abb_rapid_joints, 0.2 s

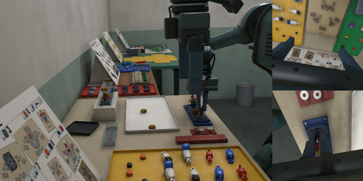R joints 60 53 -80 138 -112 93 -9, 285 -169 62, 0 0 -100, 100 3 0, 12. L joints -25 124 31 97 121 -88 23, 426 376 305, 0 0 -100, 0 100 0, 110. Torso joints 382. Base. Camera 514 903 429, 2 -97 -26, -100 -1 -4
T_ROB_R: MoveAbsJ [60.3,52.9,-80.0,137.7,-112.3,93.4,-9.0], vmax, fine, tool0;
T_ROB_R: g_MoveTo 11.8;
T_ROB_L: MoveAbsJ [-25.0,124.4,31.1,97.5,120.7,-87.5,23.5], vmax, fine, tool0;
T_ROB_L: g_MoveTo 110.0;
Set_torso [381.7];
Set_base [0.0,0.0,0.0];

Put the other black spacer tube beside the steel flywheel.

T_ROB_R: MoveAbsJ [60.1,52.7,-80.1,137.4,-112.6,93.2,-9.2], vmax, fine, tool0;
T_ROB_R: g_MoveTo 0.3;
Set_base [0.1,0.0,0.0];
